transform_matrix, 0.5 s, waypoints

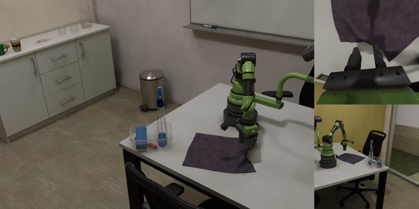R 294 198 88, 1 0 -100, -51 -86 0, 33. Camera 1471 820 960, -64 -62 -46, -67 74 -6
matrix: 0.859 -0.512 0.005 0.294 -0.512 -0.859 0.000 0.198 0.005 -0.003 -1.000 0.088; gripper: 0.033

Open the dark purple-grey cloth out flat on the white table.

matrix: 0.533 -0.846 0.000 0.198 -0.846 -0.533 -0.002 0.125 0.001 0.001 -1.000 0.094; gripper: 0.026
